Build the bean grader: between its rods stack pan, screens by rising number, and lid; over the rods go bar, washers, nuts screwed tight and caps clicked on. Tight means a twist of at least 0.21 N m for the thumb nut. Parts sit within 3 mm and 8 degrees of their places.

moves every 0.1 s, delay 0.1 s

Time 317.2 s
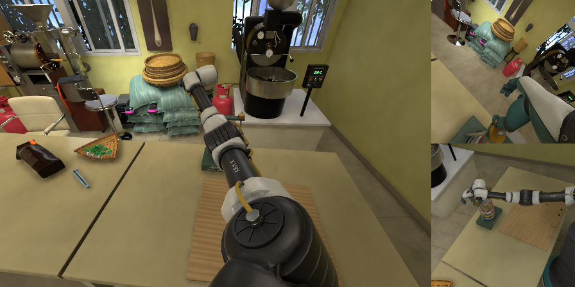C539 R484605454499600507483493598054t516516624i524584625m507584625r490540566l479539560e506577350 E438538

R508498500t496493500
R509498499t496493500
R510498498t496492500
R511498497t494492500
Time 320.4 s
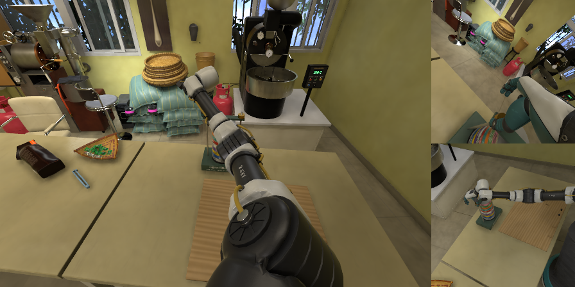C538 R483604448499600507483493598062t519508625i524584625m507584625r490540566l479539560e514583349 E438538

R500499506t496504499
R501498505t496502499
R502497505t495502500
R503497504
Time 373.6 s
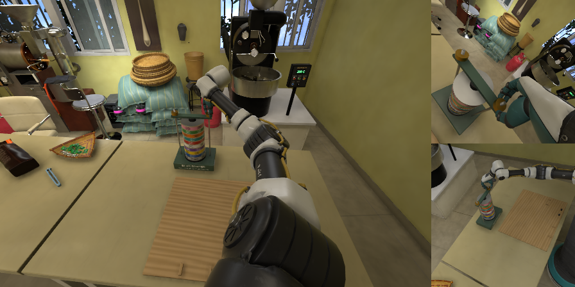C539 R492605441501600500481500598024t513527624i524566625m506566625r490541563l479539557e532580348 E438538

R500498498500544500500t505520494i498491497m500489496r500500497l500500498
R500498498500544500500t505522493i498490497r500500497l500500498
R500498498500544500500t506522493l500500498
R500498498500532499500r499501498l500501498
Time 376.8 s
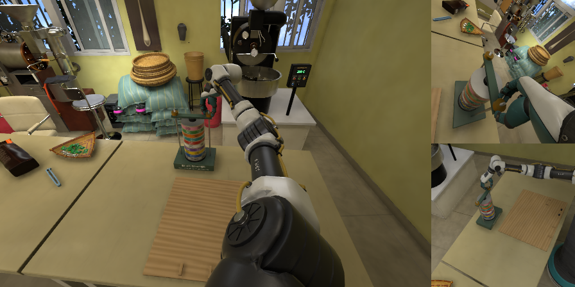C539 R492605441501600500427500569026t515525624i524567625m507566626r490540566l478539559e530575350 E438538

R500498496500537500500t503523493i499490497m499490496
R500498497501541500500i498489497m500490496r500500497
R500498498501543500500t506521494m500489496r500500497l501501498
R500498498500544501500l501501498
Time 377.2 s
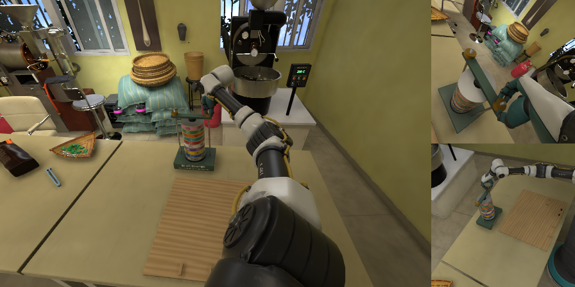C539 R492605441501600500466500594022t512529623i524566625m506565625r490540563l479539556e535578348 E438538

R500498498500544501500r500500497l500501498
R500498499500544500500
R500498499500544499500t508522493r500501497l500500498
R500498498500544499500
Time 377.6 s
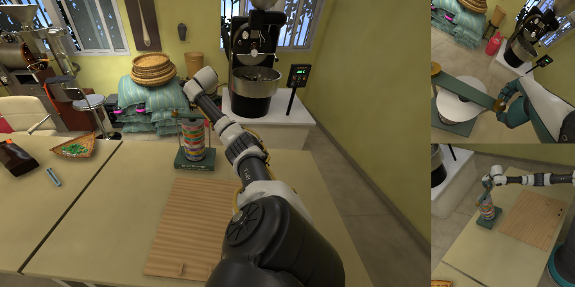C538 R492605442500600500525500597022t512527624i524565625m506564625r490540560l479541554e518586348 E438538

R500498498500532499500t509523493r500501498l500501498
hold
R501498497t514523493r499501498
R501498497500501500500t516523493l500501499
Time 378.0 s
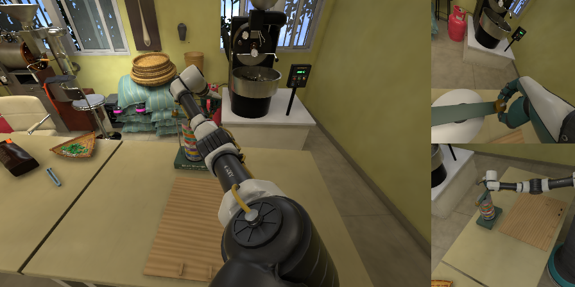C539 R492605442500600500563500578021t507528623i524563625m506564625r490541557l478541552e500581348 E438538

hold
Rt517523492r500502499
Rt512516496i499495498m499493497r500501500
R500498497500498500500t503504500i500499500m500498500r500500501
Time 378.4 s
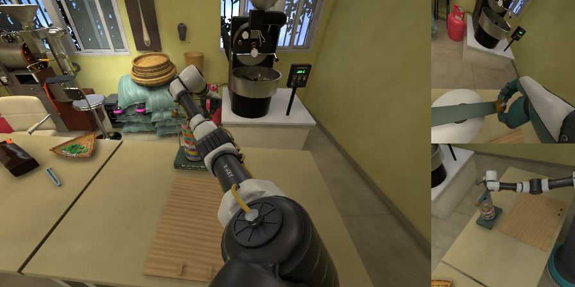C539 R492605442501600500563500578021t508528623i524564625m506565625r490542556l478542551e500581348 E438538

R501498498500490500500t500498500i500501500m500501500r500499500
R502498498500475500500t500496500i500503500m500503500r500499500
R502498498500460500500t501493500i500506500m500506500r500499501l500499501
R501498498500451500500t505493500i500508500m500507500l501497503
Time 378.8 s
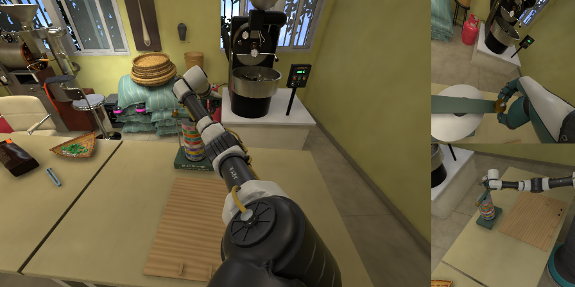C539 R492605442501600500544500590027t507525624i524566625m506567625r490542556l478542551e506584348 E438538

R500497497500449500500t506496501i499505501r500499506l500499503
R499497497499449501500r500499505l501498505
R499496497499453501500t503501500l500499504
R499496498500470501500t502501500r500500502l500500503
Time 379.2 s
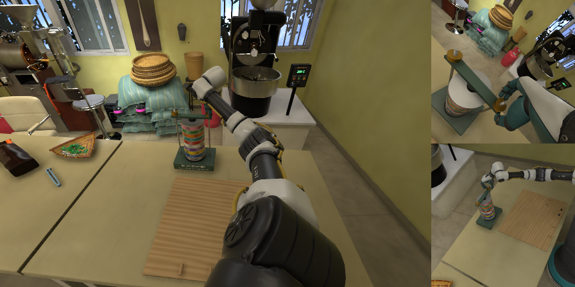C539 R492606441502600500476501597038t513520624i523572626m506573625r490540562l478540555e530582348 E438538

Rr500500502l500500502
Rr500500502
Rr500500502l501500502
Rr500500502
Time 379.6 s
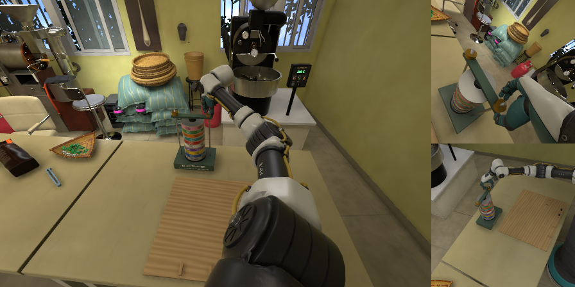C539 R492605441501600500459500591037t515520624i523572626m506573625r490540564l478539558e535577348 E438538

Rr500500502l501500501
Rt500505500i500493499m500495500
hold
R500498497500501500500i500493500m500495500
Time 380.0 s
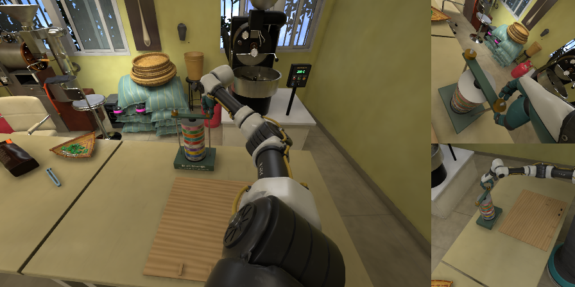C539 R492605441501600500459500591032t515523624i523569626m506571625r490540566l479539559e535577348 E438538

Rt500504500i500495500m500495500
R501498498500501500500t500499500i500501500m500495500
R501498498500502500500m500495500
R500499497501506500500t501506499i500495499m500498499
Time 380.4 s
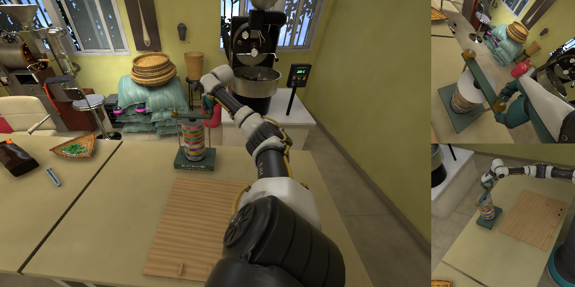C539 R492605441501600500460500592027t515524625i524567626m506566626r490540566l479539559e535577348 E438538

R500499497501518500500t502517496i499489498m499493497r500500498l500500498
R501498497500530500500t502518496r500500497
R500498497500537500500t503519495i498489497m499491496l501500497
R501499498500539500500t505521494i498488496m500489495r500500497
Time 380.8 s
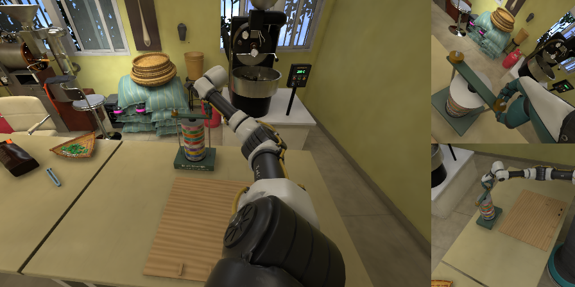C539 R491605441500600500488500599024t512526624i524564626m506566625r490540564l479539558e532581348 E438538

R502499498500540500500t507523493i498488496m500487495r500500497l501500498
R503498498500540499500t509525492i498488496m499485494l500500498
R504498497500540499500t512527491m499483493r500500497l500500498
R504498497500537499500t516526491i496490496l500500498
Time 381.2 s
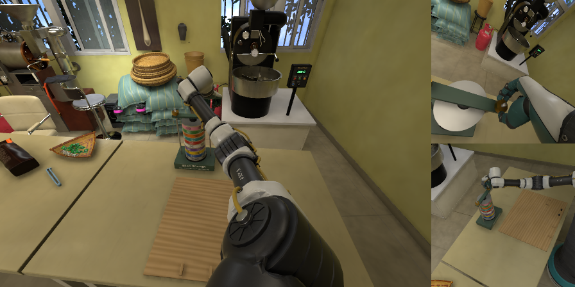C539 R492605442499600500540500591020t505529623i526560625m506566625r490540561l479540555e514586347 E438538

R504497496500524499500t519525491r500501497l500500498
Rt523525491m498482492l500501498
hold
Rt526525491i496490496r499501498l500501498
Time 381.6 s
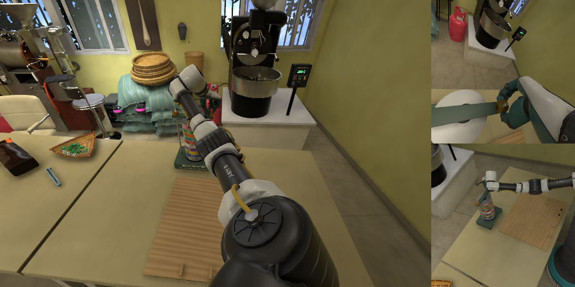C539 R492605441500600500563500578019t503530622i525561625m507567625r490541558l479540553e501582347 E438538

Ri497487495m499485493
hold
R500498498t513520494i497489496m500491496r500501500l500501500
Rt504506499i498497499m500498499r500500501l500500501
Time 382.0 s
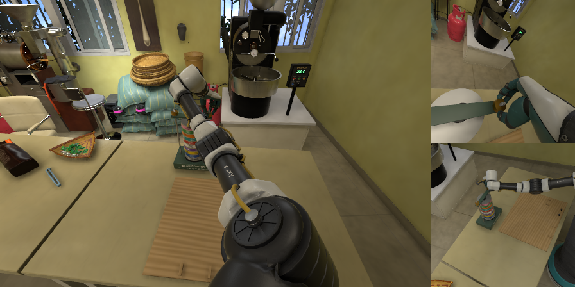C539 R492605441500600500563500578020t509528623i526563625m505564624r490541556l478541551e500582348 E438538

R500495498t499499500i499501500m500502500
R500488498t500496500i500503500m500503500
R500479497t501494500i500506500m500505500
R497472493500498500500t505488501i499513500m501513501r500498503l501498502
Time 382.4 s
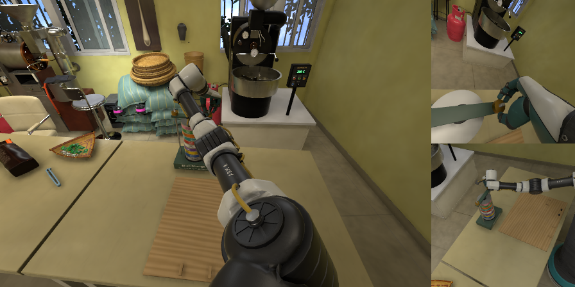C539 R492603441500600500563500577025t507526623i525566625m505567624r490541557l478541552e499581347 E438538

R494471488500494500500t506491501i499511500m501510501r500499506l501498503
R489480483500488500500l501498503
R485491479500484500500t503499500r500500504l500500505
R483498477500482500500t502500500
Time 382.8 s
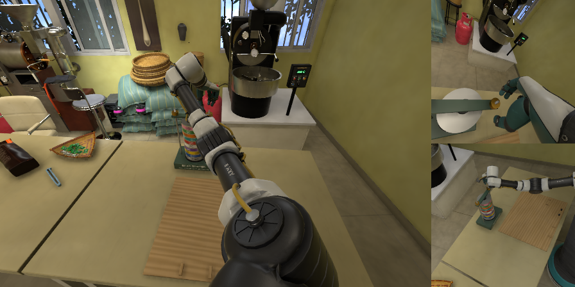C539 R489594438500600500557500582046t513516624i524577625m506577625r490540562l479539555e501580348 E438538

R483499477500482500500r500500502
R482499476499482500500r500500502l501500502
R482499476499483500500
R483498477500484500500
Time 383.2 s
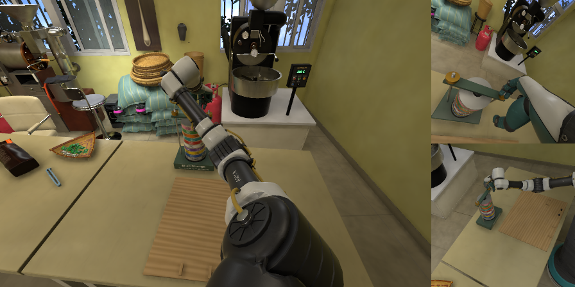C539 R481594428501600500532500595046t515516624i524577625m506577625r490540565l479539559e509588347 E438538

R485499480500485500500
R488499484499488500500
R491499488499491500500
hold
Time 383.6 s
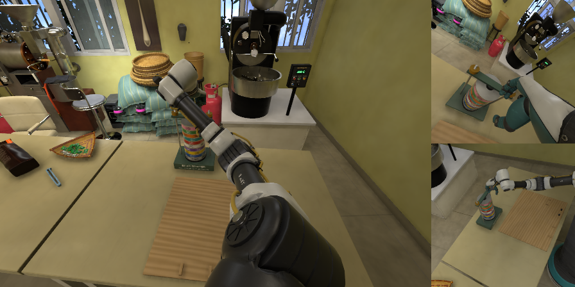C538 R475595422501600500514500599046t515516624i524577625m506577625r490540566l479539560e516590346 E438538

hold
R500498498
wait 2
B503501500
B510504500
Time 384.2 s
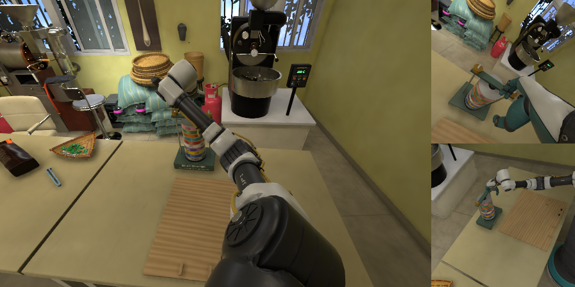C539 R475595421501600500512500599046t515516624i524577625m506577625r490540566l479539560e517591346 E438538

B520509500
R495499500500500500500 B529513500
B535516500
B540518501
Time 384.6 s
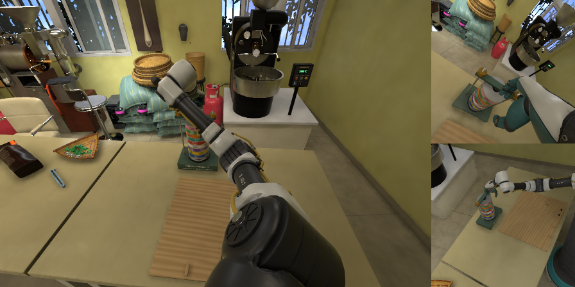C538 R474594420500600500512500599046t515516624i524577625m506577625r490540566l479539560e514591346 E438538

B542518501
R502498499 B541518500
B537516500
R502498498 B531514500
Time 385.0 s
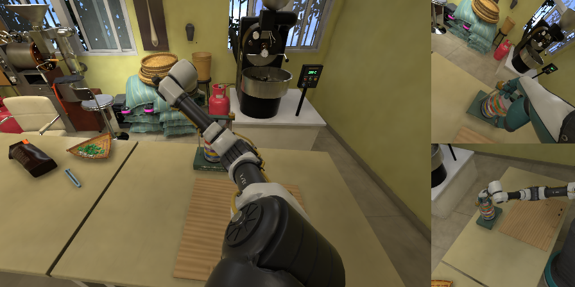C539 R475595421501600500512500599046t515516624i524577625m506577625r490540566l479539560e519590346 E438538

B524511500
B514506500
hold
hold
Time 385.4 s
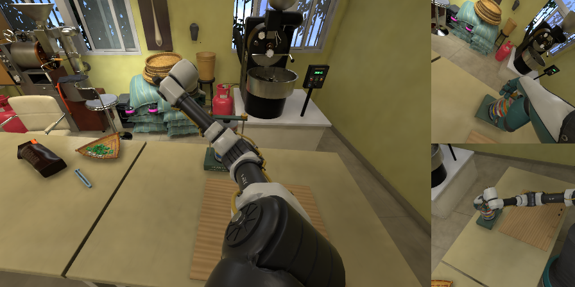C539 R476595421501600500512500599046t515516624i524577625m506577625r490540566l479539560e521590346 E438538

hold
hold
hold
hold
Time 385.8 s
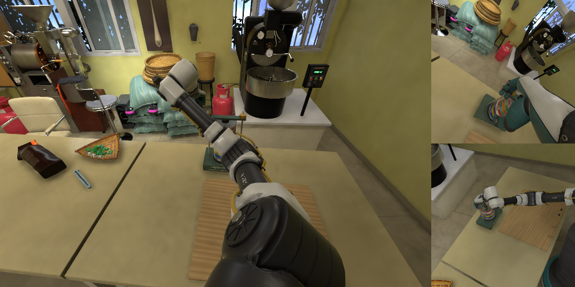C539 R475594421500600500512500599046t515516624i524577625m506577625r490540566l479539560e517590346 E438538

hold
hold
hold
hold
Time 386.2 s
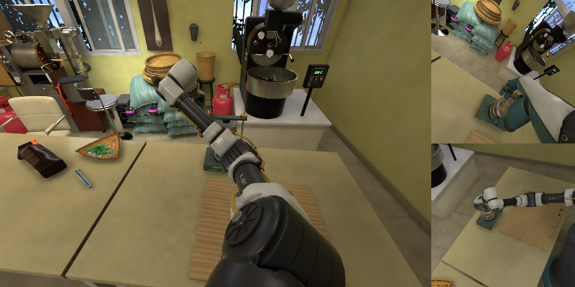C539 R475595421501600500512500599046t515516624i524577625m506577625r490540566l479539560e518590346 E438538

hold
R503497502500497500500
R507495507500493500500
R512493514500489500500
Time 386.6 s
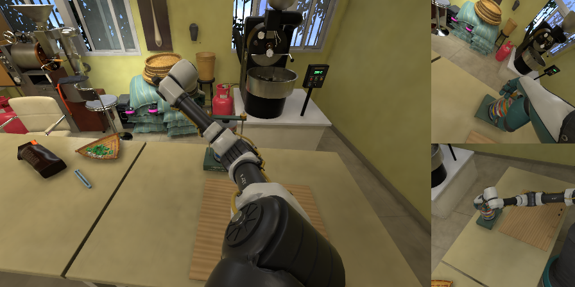C538 R475595421501600500510500599046t515516624i524577625m506577625r490540566l479539560e518590346 E438538

R515492520500486500500
R517491525500484500500
R517491528501482501500
R517495526501482501500
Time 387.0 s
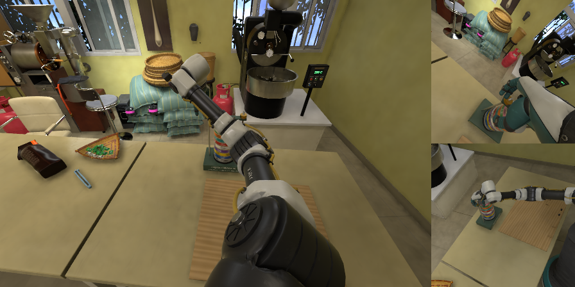C539 R480592429501600499492501600046t515516624i524577625m506577625r490540566l479539560e525583348 E438538

R518498523501482500500
R517503518501483500500
R517505514501484500500
R513505508501488500500
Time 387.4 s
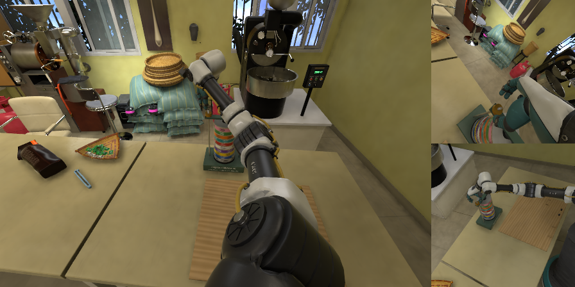C539 R487592439501600500468501595046t515516624i524577625m506577625r490540566l479539560e527577350 E438538

R510503504501492500500
R505501500500495500500
hold
hold
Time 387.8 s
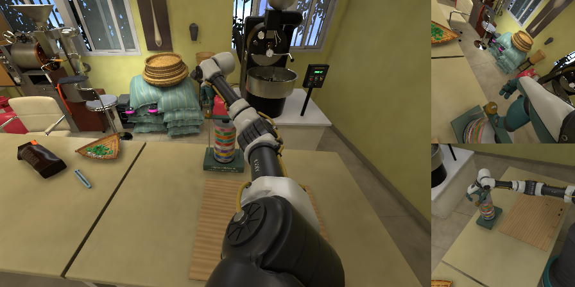C539 R491595442501600500456500590046t515516624i524577625m506577625r490540566l479539560e529575350 E438538

hold
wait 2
R500499498
R499499498
hold
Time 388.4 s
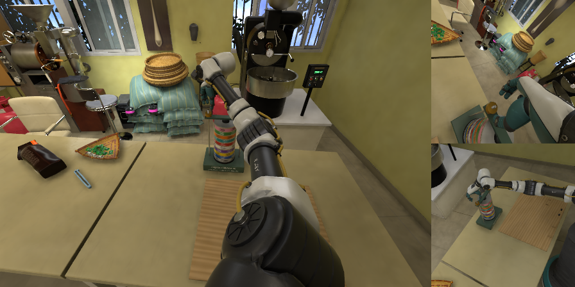C539 R491595442501600500455500589046t515516624i524577625m506577625r490540566l479539560e529575350 E438538

hold
hold
R500506498t500501500m500499500
R500514497t501507499i499497500m500496499l500500499
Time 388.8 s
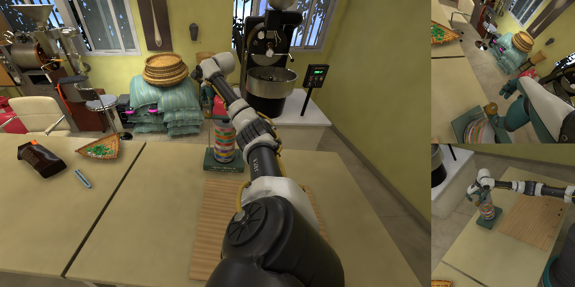C539 R491595442501600500455500589046t515516624i524577625m506577625r490540566l479539560e528575350 E438538

R500517497t500501500i499500500m500499500l500501500
R500516497t501509499i499495500m500495499r500501499l500500499
R500514497t500498500i500499500m500501500r500501500l500500501
R500512497
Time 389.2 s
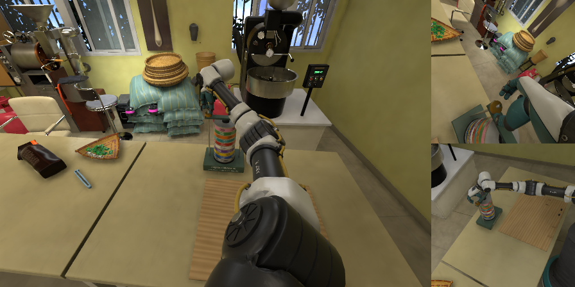C539 R491601442501600500455501589040t515520624i523576625m506575625r490540565l479539559e531577349 E438538

R501507498r500500501
hold
hold
R500498497l500500499
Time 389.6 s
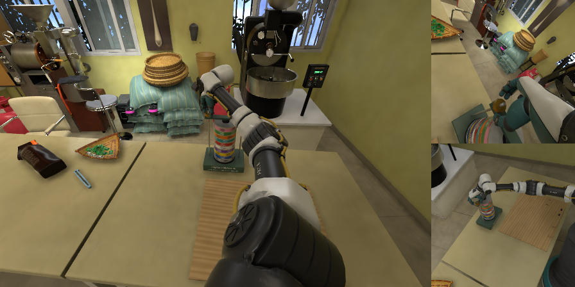C539 R491605442501600500455500589042t515518624i523575625m506576625r490540566l479539560e533578349 E438538

hold
hold
R500498498500501501500t500504500i500496500m500496500
hold
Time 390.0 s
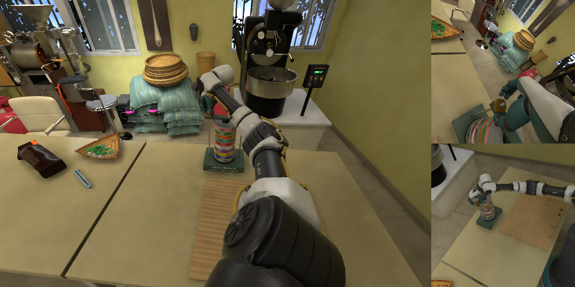C539 R491605442501600500455500589042t515518624i523575625m506576625r490540566l478539559e533578349 E438538

R500499498500502500500i500496500m500496500
Rt500503500i500496500m500496500
R500498497500502500500i500496500m500496500
R501498497501505500500t500503500i500496500m500496500
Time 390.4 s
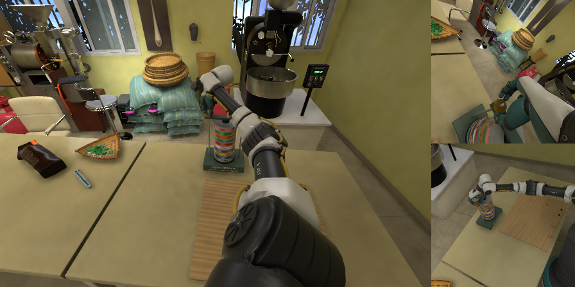C539 R491605442500600500457500590033t515522624i523569625m506570625r490540566l478539559e533578349 E438538

R501498497501517500500i500496500m500496500
R501498497500529500500t500503500i500496500m500496500
R499498498500537500500t500498500i500495500m500496500
R499499498500539500500i500501500m500498500
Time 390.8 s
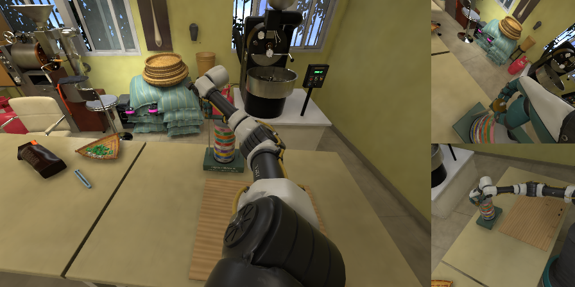C539 R491605442500600500484500599027t515524624i524566626m506566625r490540566l478539559e531580348 E438538

R500499498500539499500t501509498i499496498m500496498r500500499
R501499497499539499500t502521495i499491497m500491496r500500497l501500497
R500498497500539499500t503529491i498486495m499488494
R500498497500537499500r500500497
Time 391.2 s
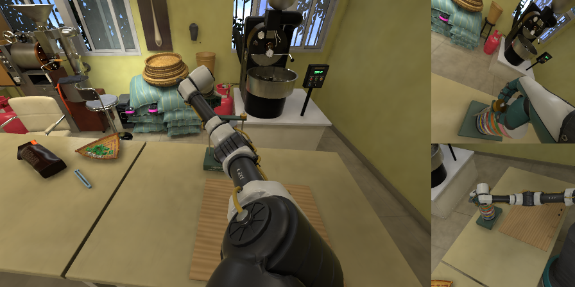C539 R491605442500600500530501595024t514525624i524564625m506564624r490540565l479539559e513585348 E438538

R500498497500524499500t507527491i498487496m499488495r500500497l501501497
Rt511526491m500487495
Rt514525492m500485495r500500497
Rt516526492r500500497l500500498
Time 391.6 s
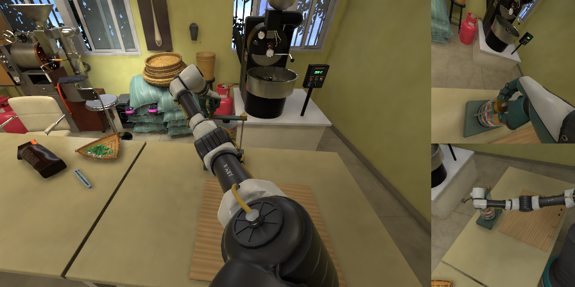C539 R491605442500600500561500579021t507528623i525562625m507565624r490540561l479540555e500581347 E438538

hold
R500498497500499500500t508514497i498494498m499493497r500500499
R500498497500497500500t499500500i499500500m499500500r500500502l500500501
R501498498500486500500t499498500i500502500m500502500r500500502
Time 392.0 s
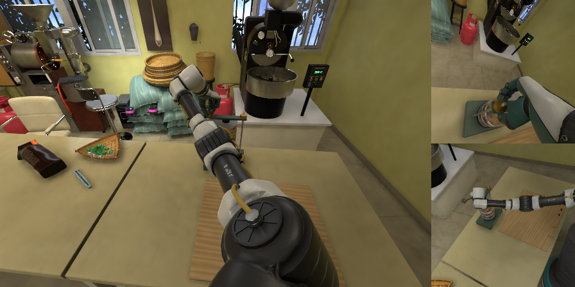C539 R491605442500600500560500580022t508527623i525562625m507565625r490540559l479540553e500581347 E438538

R502498498500469500500t500496500i500504500m500504500
R502498497500455500500t503494500i500508500m500507500r500500502l501500502
R501497497500449500500t506494500i499509500r500500503l500500503
R501497497500449501500t506497501i499506500m499503500r500501503
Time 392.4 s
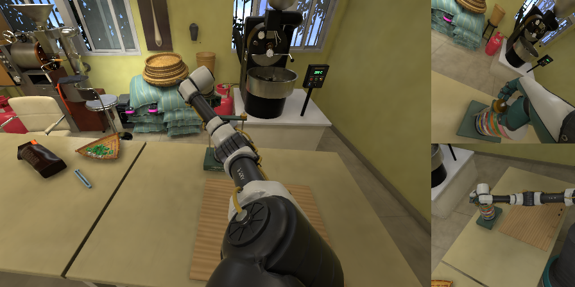C539 R491606442501600500518500598033t508522623i525569625m507571625r491540561l479540555e515586348 E438538

R500497498500450501500r500501503l500500503
R499496498500453501500t503501501r500500502
R499497498500458501500r499500502
R499497499500461501500l500499501
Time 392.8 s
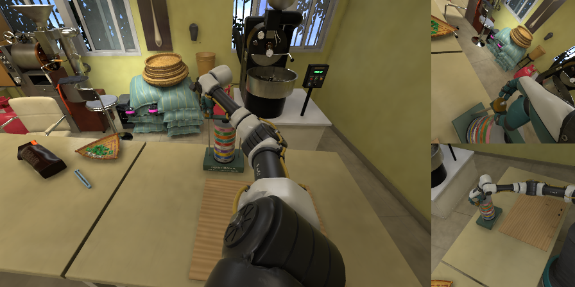C539 R491605442502600500454501589038t514520624i524573625m506573625r491540565l479540558e532579349 E438538

R499498499500472501500r500500501
R499498498500485501500
hold
hold
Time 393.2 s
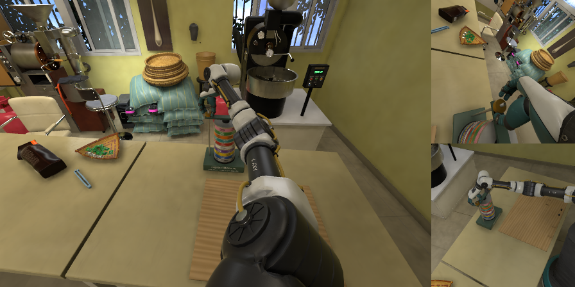C539 R491605442501600500427501569037t515521624i524573625m506573625r490540566l478539559e527575350 E438538

R501498496
hold
Rt500505500i500496500m500495500
R500498497501501500500
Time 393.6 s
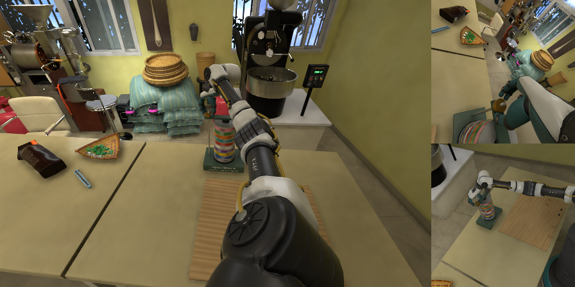C539 R491605442501600500428500569037t515521624i524573625m506573625r490540566l478539559e527575350 E438538

Rt500505500
R500498497500502500500t500505500i500496500m500495500
Rt500500499m500495500
R500499497500502500500t500499499i500497500
